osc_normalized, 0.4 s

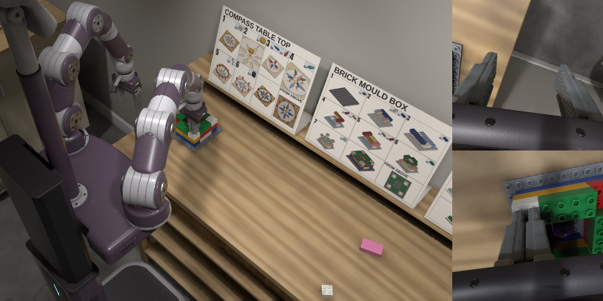R 491 74 81, -1 -1 -100, -3 100 -1, 6. L 393 314 129, 0 0 -100, -20 98 0, 70. Base. Camera -408 -893 1448, 49 44 -75, 68 -73 2

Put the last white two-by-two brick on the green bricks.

[-0.006, 0.001, 0.028, 0.000, 0.000, 0.000, 0.83, -0.004, -0.001, 0.002, 0.000, 0.000, 0.000, -0.50, 0.000, 0.000, 0.000]
